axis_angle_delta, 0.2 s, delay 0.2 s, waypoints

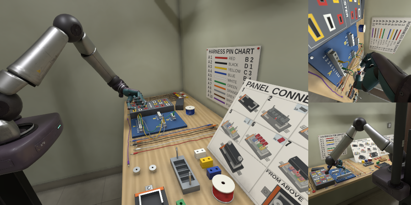R 488 231 109, -1 -78 -62, 100 2 -4, 17, tips 17 25 107, 17 70 109, 6 43 74, -10 41 64, -22 39 58. Base. Camera 481 -495 405, 13 93 -35, 98 -18 -12

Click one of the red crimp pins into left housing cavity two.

position: -0.8 -5.0 1.9; rotation: 0.31 0.84 0.44 19.6; gripper: 4.3; thumb: -0.4 -1.8 1.3; index: -0.1 1.7 1.2; middle: 0.0 0.0 0.0; ring: 0.0 0.0 0.1; little: 0.1 0.0 0.2
base: 0.0 0.0 0.0
